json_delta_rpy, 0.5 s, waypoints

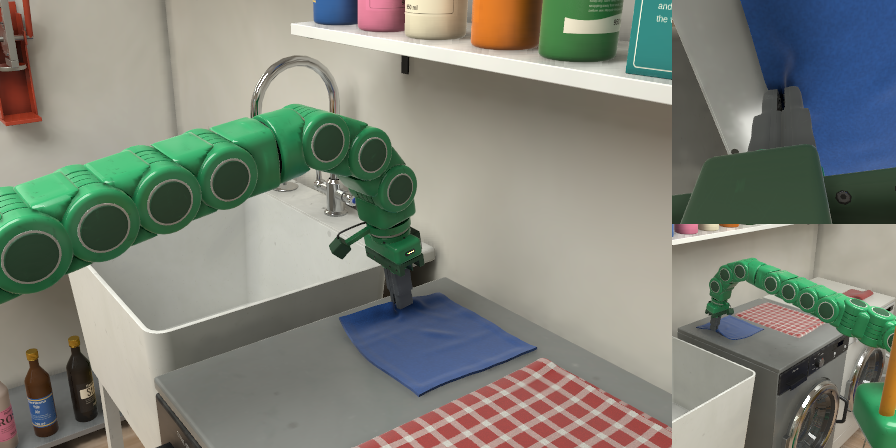R 619 693 331, 15 13 -98, 67 -74 0, 3. Camera 712 -376 889, -17 91 -37, 98 18 -1

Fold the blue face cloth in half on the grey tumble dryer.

{"arm": {"position": {"x": 10.6, "y": -12.4, "z": 18.7}, "rotation": {"roll": 0.4, "pitch": 0.3, "yaw": 0.0}, "grip": 0.00}}
